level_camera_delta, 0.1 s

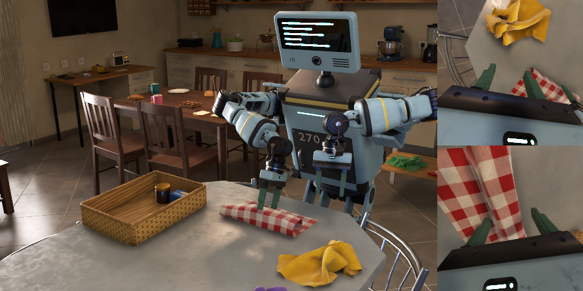R 146 718 1464, -23 93 -29, -56 -37 -74, 86. L 323 603 1319, -9 97 -24, -95 -1 30, 60. Base. Camera 1685, -1 32 95, 100 3 0

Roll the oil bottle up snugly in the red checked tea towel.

R494510493522500483500 L500500500 B500500500
